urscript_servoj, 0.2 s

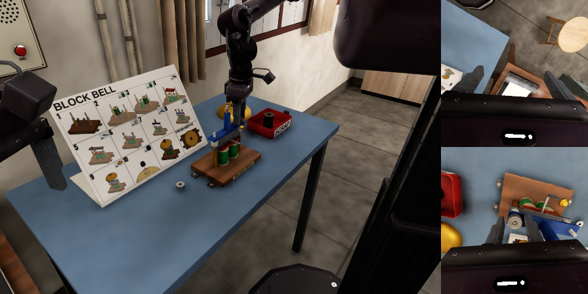R joints 61 53 -91 113 -74 -25 153, 356 -196 968, 0 0 -100, 10 100 0, 36. L joints -32 125 11 100 -60 24 120, 450 441 1158, 0 0 -100, 0 100 0, 110. Torso joints 921. Base. Camera 180 572 1382, 25 -79 -56, -96 -29 0
servoj([1.0693, 0.9211, -1.5901, 1.9766, -1.2882, -0.4397, 2.6629]) # right
rq_move(172) # right
servoj([-0.5559, 2.1746, 0.2000, 1.7433, -1.0462, 0.4229, 2.0911]) # left
rq_move(0) # left
set_torso([0.921])
set_base([0.000, 0.000, 0.0000])

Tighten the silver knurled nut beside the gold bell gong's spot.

servoj([1.0978, 0.9176, -1.6206, 1.9794, -1.2799, -0.4295, 2.1908]) # right
set_base([0.000, 0.000, 0.0002])
